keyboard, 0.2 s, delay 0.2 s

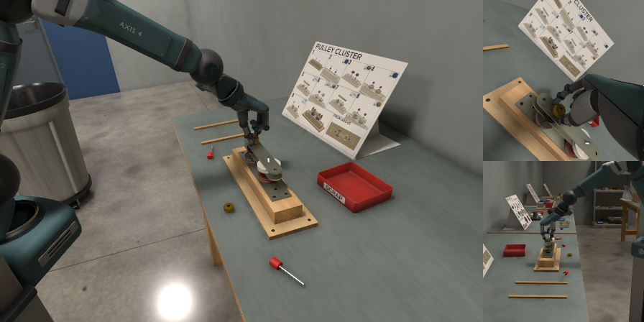R 8 375 746, 0 100 0, 90 0 43, 3, tips 0 33 124, 30 59 126, 7 44 70. Base. Camera 505, -3 51 86, 100 7 0

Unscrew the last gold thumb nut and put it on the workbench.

> z14 thumb 11 -3 0 index -11 4 0
